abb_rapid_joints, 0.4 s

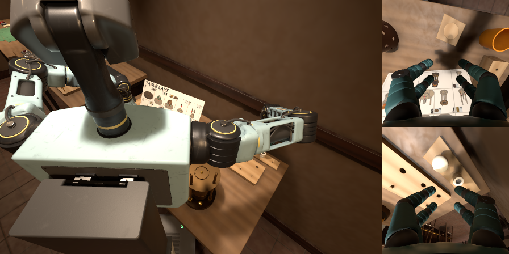R joints 77 72 -111 69 -84 70 -101, 382 -547 104, -23 -3 -97, 13 -99 0, 34, tips 19 -25 131, 19 25 131, -19 25 131, -19 -25 131. L joints 100 35 -121 98 -86 65 117, 479 156 195, 1 2 -100, 54 84 2, 45, tips 19 31 131, 19 -30 131, -19 -31 131, -19 31 131. Torso joints 788. Base. Camera -198 -160 857, 69 0 -72, 2 -100 2
T_ROB_R: MoveAbsJ [76.6,72.1,-110.7,69.1,-84.4,70.0,-101.0], vmax, fine, tool0;
T_ROB_R: g_MoveTo 33.8;
T_ROB_R: Set_thumb [18.7,-25.1,130.7];
T_ROB_R: Set_index [18.6,24.9,131.4];
T_ROB_R: Set_middle [-18.6,25.1,130.9];
T_ROB_R: Set_ring [-18.6,-24.8,131.2];
T_ROB_L: MoveAbsJ [100.2,35.5,-120.6,98.0,-86.0,65.1,117.1], vmax, fine, tool0;
T_ROB_L: g_MoveTo 45.4;
T_ROB_L: Set_thumb [18.9,31.2,131.1];
T_ROB_L: Set_index [18.6,-30.5,130.7];
T_ROB_L: Set_middle [-18.6,-30.9,131.3];
T_ROB_L: Set_ring [-18.6,30.5,131.1];
Set_torso [787.7];
Set_base [0.0,0.0,0.0];

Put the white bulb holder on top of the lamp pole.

T_ROB_R: MoveAbsJ [71.0,65.9,-111.5,56.0,-83.2,68.0,-118.8], vmax, fine, tool0;
T_ROB_R: g_MoveTo 33.5;
T_ROB_R: Set_thumb [18.7,-25.2,131.2];
T_ROB_R: Set_index [18.6,24.7,131.5];
T_ROB_R: Set_middle [-18.6,25.2,131.2];
T_ROB_R: Set_ring [-18.6,-25.4,131.5];
T_ROB_L: g_MoveTo 45.6;
T_ROB_L: Set_thumb [18.9,30.3,131.3];
T_ROB_L: Set_index [18.6,-30.2,130.7];
T_ROB_L: Set_middle [-18.6,-30.3,131.4];
T_ROB_L: Set_ring [-18.6,30.9,131.2];
Set_base [0.1,-0.1,0.0];
